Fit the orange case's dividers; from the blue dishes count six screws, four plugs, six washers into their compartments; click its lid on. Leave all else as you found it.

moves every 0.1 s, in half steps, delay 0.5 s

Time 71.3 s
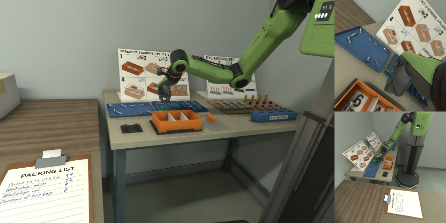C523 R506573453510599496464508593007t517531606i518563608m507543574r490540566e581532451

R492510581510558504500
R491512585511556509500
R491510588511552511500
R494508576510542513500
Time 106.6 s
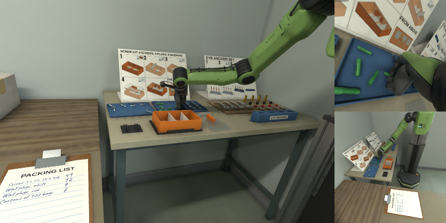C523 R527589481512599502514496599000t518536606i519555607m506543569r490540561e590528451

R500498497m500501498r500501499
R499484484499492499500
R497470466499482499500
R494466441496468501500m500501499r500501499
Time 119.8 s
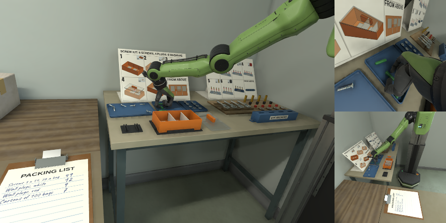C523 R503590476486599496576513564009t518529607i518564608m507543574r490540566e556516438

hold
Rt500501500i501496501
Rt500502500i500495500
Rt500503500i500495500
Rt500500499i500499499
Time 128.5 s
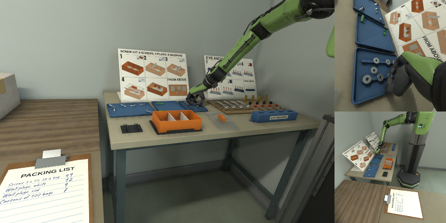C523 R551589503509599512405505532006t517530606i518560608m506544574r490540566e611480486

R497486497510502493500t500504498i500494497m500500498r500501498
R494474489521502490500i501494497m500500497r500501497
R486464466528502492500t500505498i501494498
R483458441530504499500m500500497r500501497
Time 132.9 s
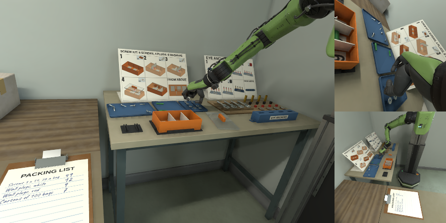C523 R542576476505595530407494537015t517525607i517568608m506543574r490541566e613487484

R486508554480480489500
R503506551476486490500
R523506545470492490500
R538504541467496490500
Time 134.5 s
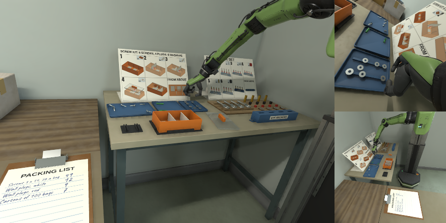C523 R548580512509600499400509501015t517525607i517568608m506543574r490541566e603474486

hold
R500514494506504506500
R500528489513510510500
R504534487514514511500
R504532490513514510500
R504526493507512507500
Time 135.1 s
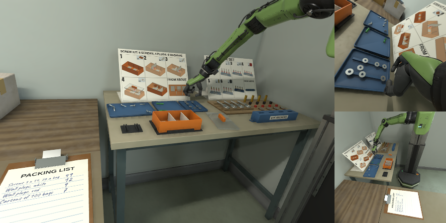C523 R548580512509600499400509501015t517525607i517568608m506543574r490541566e603474486

R501518499504508504500
R500508500503504503500
hold
hold
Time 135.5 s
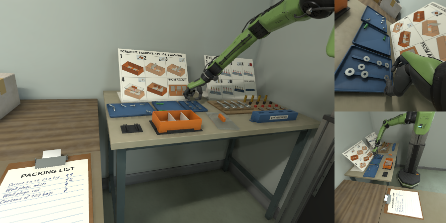C523 R548587510502600507401502510015t517525607i517568608m506543574r490541566e611481485

Rt501505499i500496500
Ri500495500
hold
Rt500502500i500495500
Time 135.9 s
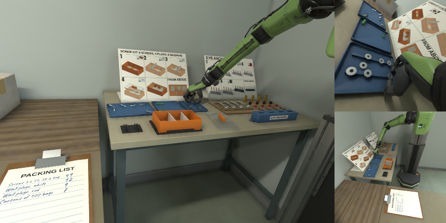C523 R548589510501600509401500514015t517525607i517568608m506543574r490541566e613484484

Ri501495500
Rt500502500i501495500
Rt500503500i500497500
Rt500501499i500499499m500500499
Ri500499499m500500497r500500497
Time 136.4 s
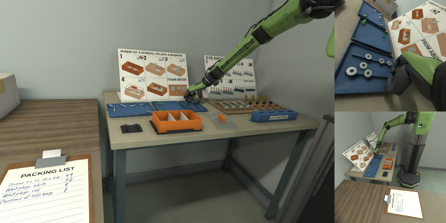C523 R548589510501600509401500514008t518530606i518563608m506543574r490541566e613484484

hold
Rt501502499i501497499m500500497r500500497
Rm500500497r500500497
Rr500501498
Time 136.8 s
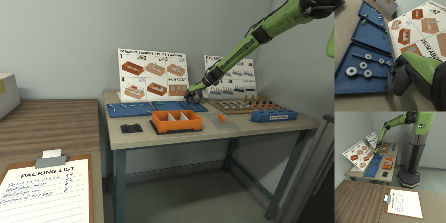C523 R548589510501600509401500514005t517531607i518560608m506543574r490541566e613484484

R500498500501500499500t500502499i500496498
R500488497508498489500t500504499i501494498m500501498r500501498
R496478493518496479500t500504498i501493497m500500497r500500497
R487474479531492477500t500505498m500500497r500500497
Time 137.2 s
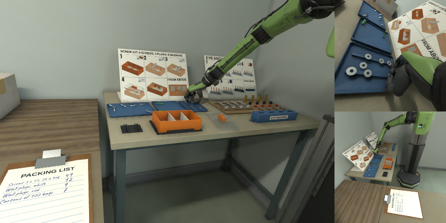C523 R548589510501600509401500514005t518532606i518560608m506543571r490541563e613484484

R480472460540490480500m500500497r500501497
R479470442538498490500t500506497
R482468428530510504500
R492470415514522517500m500501498r499501499
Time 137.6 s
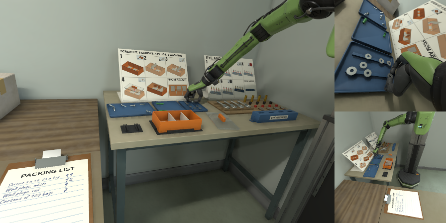C523 R548587510506599513401504513004t518532607i519559608m506544568r490542560e611482485

R499476405501532524500
R499480402493540527500
R494482401486544525500
R487486400483546523500
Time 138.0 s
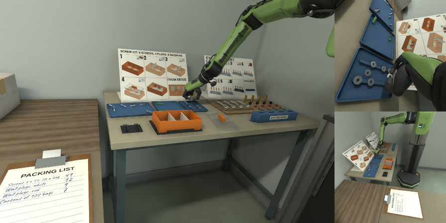C523 R545581502515591538401511513004t518532607i519558607m506544565r490543557e598470486

R485488400479546518500
R487492400476544513500t500506496i500496499
R490494400475542506500
R487500400475536500500
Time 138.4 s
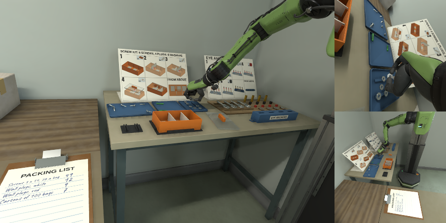C523 R544576482509593535407495537004t518532608i519558607m506545563r489543556e610481485

R486504401473530496500
R486512407473524493500
R487518417476518493500
R490528445483510494500
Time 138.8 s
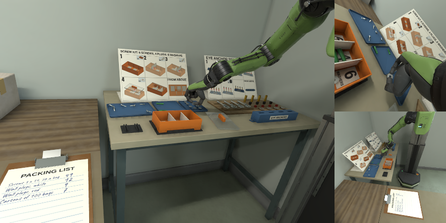C523 R541574460507598517425494566004t518532607i518558607m506545563r489543556e620508473

R496532476490504496500
R499522493
hold
hold
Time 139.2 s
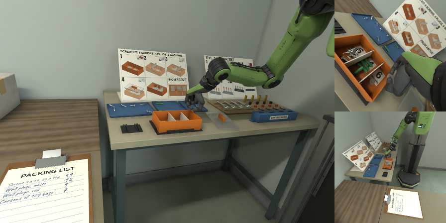C523 R539576439512599496441510580004t518532607i518558608m506545563r489543556e617530452

hold
hold
hold
R501502501
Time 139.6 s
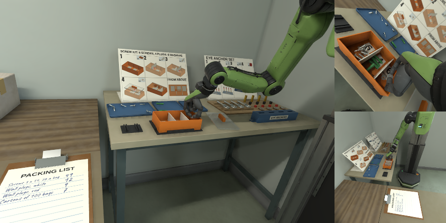C523 R538580434514598489443517581004t518532607i518559608m506545563r489543556e615535444

hold
R500500500
hold
hold
R500498500t500505497i501496499
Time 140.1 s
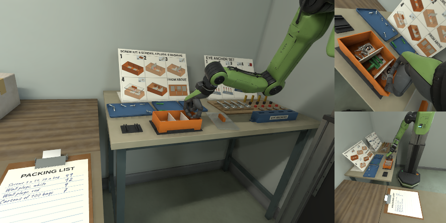C523 R538580434514598490443517581004t518532607i518559608m506545563r489543556e615535444

R499496499t500502499i500499500
R499496499t500499500i500501500
R500494500501498501500t500497500i499502499
R501484507503494506500t500496500i499503499
R504474516506488511500t500495501i499505500m500500501
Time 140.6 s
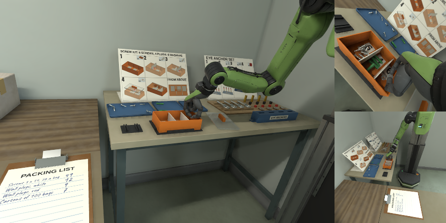C523 R538580434514598490443516581004t518532607i518559608m506545563r489543556e615535444

R511476534513474516500t500496500i499507500m500499505r500498504
R517484551518458516500m500498507r500499505
R520492557520448511500t500499499m500498508r501499505
R517496551520444506500m500500506r501499505
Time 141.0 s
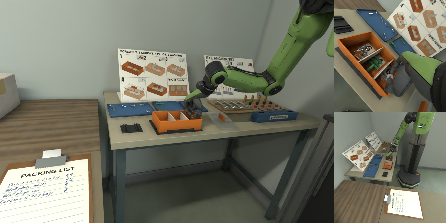C523 R538579434513599490442515580007t518530607i518560608m506545563r489543556e615535444

R511498545518442501500m500501504r500499504
R507502541517442497500r500499504
R501504535514442494500
R494506531513440493500m500500501
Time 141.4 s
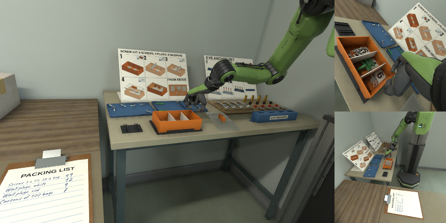C523 R540575443504600503425501566014t518526607i517567608m506543568r489542560e622526457

R487508527508440492500
R484508524506440489500
R480508523500442489500
R477508523497442489500
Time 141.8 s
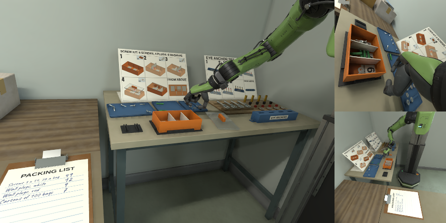C523 R542575453500599516404495528015t518526607i517568608m506544573r490541565e622502476

R483510528492446486500
R494510534486450486500
R511508542482458484500
R531506551479466484500
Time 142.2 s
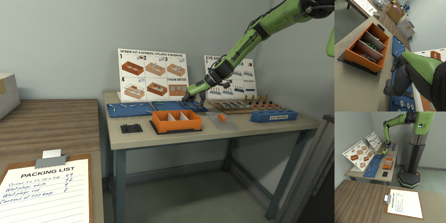C523 R539576459498598522401501484015t518526607i517568608m506544574r490541566e610482485

R551506562477474486500
R565506571479482490500
R564506575486490500500
R551506571493498510500
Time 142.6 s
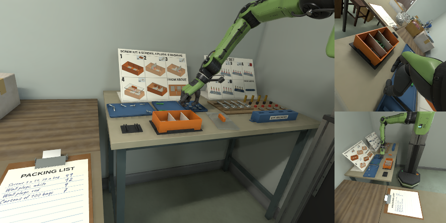C523 R536579465500599514415507448015t518526607i517568608m506544574r490541566e595469486

R531508554499502513500
R517508534500504511500
R504506516501504507500
hold
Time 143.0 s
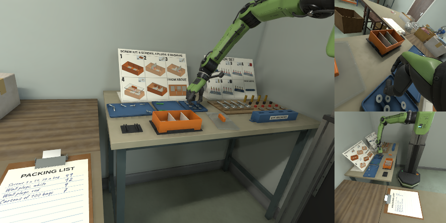C523 R547580479507600500426505433015t518526607i517568608m506544574r490541566e595468486

hold
R500500500
hold
hold
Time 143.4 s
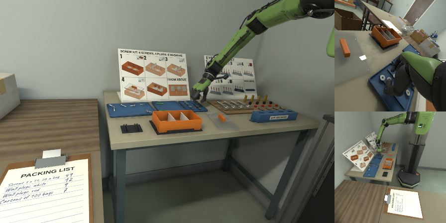C523 R553582489498600498424497435015t518526607i517568608m506544574r490541566e605474486

hold
hold
hold
R500500497
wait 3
R506520489508502503500
R511536477516504507500
R511536480516508507500
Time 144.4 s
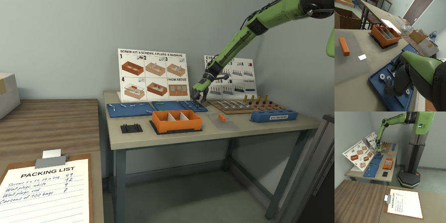C523 R553582489498600499424498435015t518526607i517568608m506544574r490541566e606475486

R506526492511510506500
R501514499
R500506500501502501500
hold
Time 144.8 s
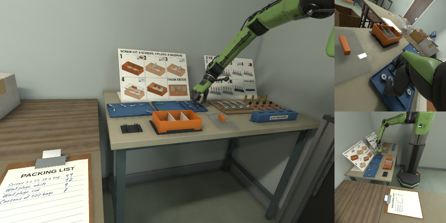C523 R553585488496600503424499435015t518526607i517568608m506544574r490541566e607476486

Rt500505500i501496500
Ri501495500
Ri501495500
Rt500503500i500495500
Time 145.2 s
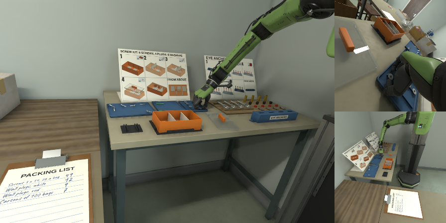C523 R554589486493599510421501439015t518526607i517568608m506544574r490541566e612480486

Ri500495500
Ri500495500
Rt500499499i500499499
Rt500500498i500499498m500500498r500500498
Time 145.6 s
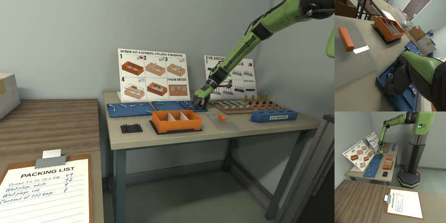C523 R554589486493599510420500439008t518530607i518563608m506544574r490541566e612480486

Rt500502498i500497498m500500497r500500497
Rt500503499m500500497
Ri500497500m500500497r500500497
Rm500500497
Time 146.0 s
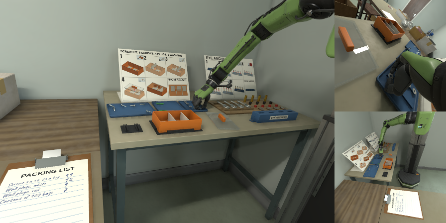C523 R554589486493599510420500439006t518531607i518560609m506544574r490541566e612480486

hold
R499496499499498499500t501502499i501496498
R499482496493492493500t501504498i501494497m500500498r500501498
R494468489486486486500m500500497r500501497
